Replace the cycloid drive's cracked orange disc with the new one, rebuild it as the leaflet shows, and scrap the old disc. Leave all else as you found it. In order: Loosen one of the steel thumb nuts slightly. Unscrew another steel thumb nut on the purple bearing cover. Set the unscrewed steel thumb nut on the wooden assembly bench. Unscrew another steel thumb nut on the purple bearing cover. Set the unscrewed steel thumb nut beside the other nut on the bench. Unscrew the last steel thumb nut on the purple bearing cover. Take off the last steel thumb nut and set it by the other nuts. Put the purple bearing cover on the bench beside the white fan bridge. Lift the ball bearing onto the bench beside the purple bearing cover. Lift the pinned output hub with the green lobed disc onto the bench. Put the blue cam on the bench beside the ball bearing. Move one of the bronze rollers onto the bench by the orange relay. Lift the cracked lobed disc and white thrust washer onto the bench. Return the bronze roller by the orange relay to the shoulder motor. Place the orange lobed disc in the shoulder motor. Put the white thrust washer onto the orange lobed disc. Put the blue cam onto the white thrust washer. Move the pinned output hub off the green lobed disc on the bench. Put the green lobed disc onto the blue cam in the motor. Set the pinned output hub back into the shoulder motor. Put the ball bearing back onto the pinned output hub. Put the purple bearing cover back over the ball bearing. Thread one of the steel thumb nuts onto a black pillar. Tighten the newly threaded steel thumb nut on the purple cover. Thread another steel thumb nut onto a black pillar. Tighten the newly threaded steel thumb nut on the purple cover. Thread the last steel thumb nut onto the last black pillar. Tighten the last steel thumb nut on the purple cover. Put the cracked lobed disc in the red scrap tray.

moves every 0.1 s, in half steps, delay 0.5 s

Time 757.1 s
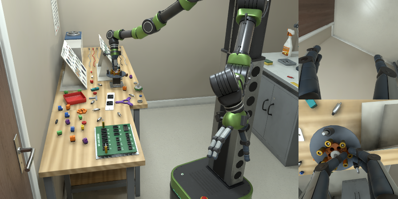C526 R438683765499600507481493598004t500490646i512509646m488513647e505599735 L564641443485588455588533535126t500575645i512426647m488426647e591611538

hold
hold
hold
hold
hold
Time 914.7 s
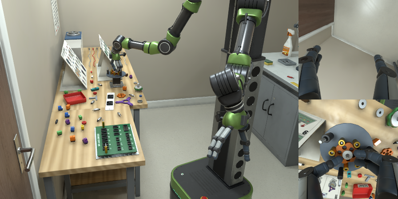C526 R440686757502600496559496419024t500479630i512520631m488520631e529625712 L564641443485588455588533535126t500575645i512426647m488426647e591611538

R503490501
hold
hold
L503496501
hold
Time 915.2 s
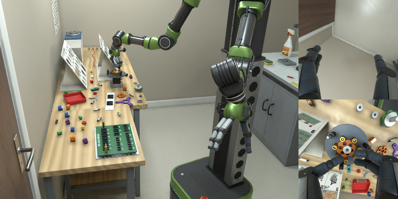C526 R440677757502600496559496419024t500479630i512520631m488520631e529617712 L564632443485588454588533535126t500575645i512426647m488426647e591602538

hold
R501494502t500503499i500498499m500498499
R501488502t500501500i500498500m500498500
R501478502t500502499i500498499
R503472501t500500501i500499500
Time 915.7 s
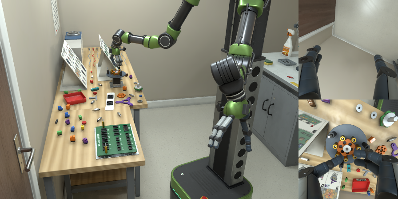C526 R440676757502600496559496419023t500479630i512520631m488520631e530615712 L564631443485588455588533535126t500575645i512426647m488426647e590600538

R509472492
R517476483
R532488468
R545498456
R554504445501500502500t500500499
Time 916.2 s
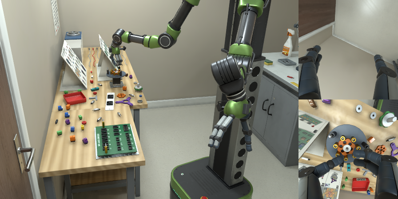C526 R440674757502600496559496419020t500481629i512518631m488518630e530615712 L564631443485588455588533535126t500575645i512426647m488426647e591600538

R558504440
R558504440
R557504441500500500500
R558504443
R558506443502500499500
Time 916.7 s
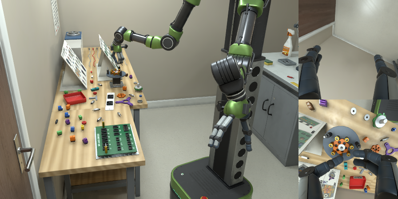C526 R445670752502600496559496419020t500481630i512518630m488518631e535618709 L564631443485588454588533535126t500575645i512426647m488426647e591600538

R558508440
R557510441500500500500
R553516444
R551524447500500500500
R550536449
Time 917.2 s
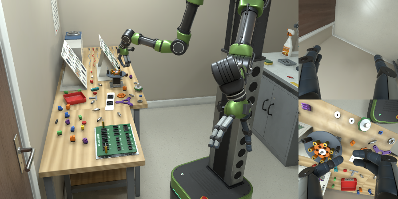C526 R457671738501600497559497419020t500481629i512518630m488518631e550623701 L564631443485588455588533535126t500575645i512426647m488426647e590600538

R546544451
R546550454
R547554455
R546554458
R545552459
